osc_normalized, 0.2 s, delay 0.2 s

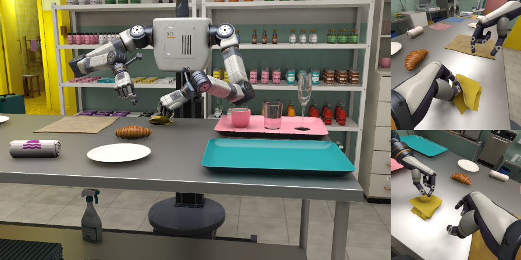R 470 -135 997, -7 37 -93, 99 17 0, 32, tips 15 14 124, 15 79 125, 6 43 75, -10 40 66, -22 39 60. L 509 2 949, -43 -42 -80, -67 74 -3, 0, tips 17 -42 122, 17 -52 123, 7 -45 63, -10 -42 56, -22 -42 51. Base. Camera 2134 417 1288, -96 -16 -24, -17 99 -1

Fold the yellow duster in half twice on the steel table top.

[0.000, 0.000, 0.000, 0.000, 0.000, 0.000, 0.34, 0.000, 0.000, 0.000, 0.000, 0.000, 0.000, 0.000, 0.000, 0.000, 0.000, 0.000, 0.000, 0.000, 0.000, 0.000, 0.000, 0.050, -0.021, 0.023, -0.060, -0.015, 1.00, 0.000, 0.000, 0.000, 0.000, 0.000, 0.000, 0.000, 0.000, 0.000, 0.000, 0.000, 0.000, 0.000, 0.000, 0.000, 0.000, 0.000, 0.000]
